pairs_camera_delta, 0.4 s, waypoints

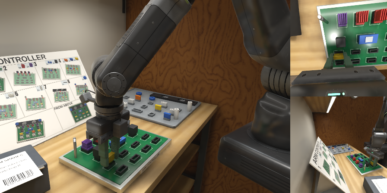R -92 158 547, -4 95 32, 52 -25 82, 30. Base. Camera 375, 4 -95 -32

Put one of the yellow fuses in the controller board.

position x=+0 y=+9 z=+2 rotation rx=+0.2 ry=+0.0 rz=+0.0 grip=-29 | base forward=+0 left=+0 turn_left=+0.0
